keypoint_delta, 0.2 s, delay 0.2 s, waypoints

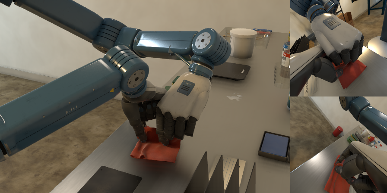R -10 510 789, 13 99 -3, 20 1 98, 0, tips 18 56 175, 25 75 176, 9 64 89, -14 61 79, -31 59 72. L 63 510 767, -10 99 8, 57 -1 82, 0, tips 23 -57 174, 23 -78 176, 10 -64 89, -15 -61 79, -32 -59 72. Camera 530, 0 44 90, 100 1 0

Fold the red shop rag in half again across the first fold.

R500487499498500496500500505t508533486i505471486m500500500r499500500l501500500 L505488501493500498495500497t503470487i506530486m500500500r500500500l501500500
